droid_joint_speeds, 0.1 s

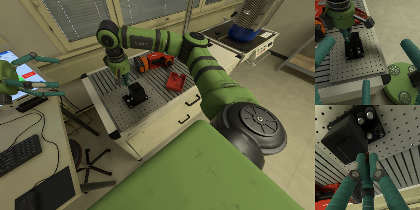R joints 89 35 -80 94 -95 98 -125, 521 -150 140, 9 -3 -100, -5 100 -3, 9. L joints 63 31 -30 93 -65 89 -15, 466 43 305, -17 -89 -43, -92 -2 39, 102. Torso joints 755. Camera 107 -43 521, 45 -34 -83, -60 -80 0

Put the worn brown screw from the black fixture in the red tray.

[0.04, 0.34, 0.01, 0.48, -0.30, -0.05, 0.65, 1.00, 0.00, 0.00, 0.00, 0.00, 0.00, 0.00, 0.00, 0.00, 0.000]
